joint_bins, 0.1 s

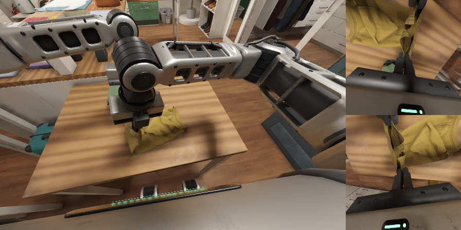R joints 80 10 -81 118 75 -89 93, 301 71 963, 10 24 -97, 24 -95 -21, 4. L joints 92 24 -91 95 97 -102 -96, 412 99 961, -15 17 -97, -21 96 20, 4. Torso joints 404. Base. Head -8 55. Camera 111 -10 1266, 57 -8 -82, -14 -99 0

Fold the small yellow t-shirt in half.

128 125 127 132 127 127 133 15 128 131 129 136 129 128 133 0 128 133 128 127 128 128
